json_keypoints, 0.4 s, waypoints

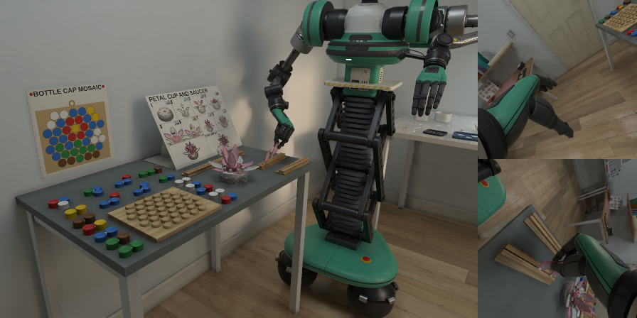R 371 -190 78, 41 -17 -90, 11 98 -14, 0, tips 15 40 125, 17 55 126, 6 43 72, -10 40 64, -21 39 58. L 415 292 277, 14 1 -99, -99 -4 -14, 96, tips 15 12 123, 21 -106 124, 4 -106 125, -13 -107 122, -28 -104 102. Base. Camera 1564 438 476, -78 -53 -32, -57 82 1
{"right": {"points": [322.5, -169.7, 185.6, 370.1, -200.3, 79.3, 372.2, -180.6, 76.5], "thumb": [15.4, 40.5, 124.8], "index": [16.7, 54.7, 125.9], "middle": [6.4, 43.3, 72.1], "ring": [-9.6, 40.2, 63.9], "little": [-21.0, 39.0, 57.8]}, "left": {"points": [398.0, 291.8, 395.3, 357.9, 290.2, 268.2, 472.6, 294.8, 284.9], "thumb": [15.1, 12.0, 123.1], "index": [21.1, -105.7, 124.2], "middle": [4.0, -106.2, 125.3], "ring": [-12.5, -106.9, 121.6], "little": [-28.1, -104.4, 102.2]}, "base": [0.0, 0.0, 0.000]}

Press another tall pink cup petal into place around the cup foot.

{"right": {"points": [322.7, -170.0, 190.8, 370.3, -200.7, 84.6, 372.4, -181.0, 81.7], "thumb": [15.8, 44.7, 124.0], "index": [17.2, 50.9, 124.9], "ring": [-9.7, 41.1, 63.1], "little": [-20.7, 39.0, 57.6]}, "left": {"points": [397.9, 291.8, 395.3, 357.8, 290.2, 268.2, 472.5, 294.8, 284.9]}}
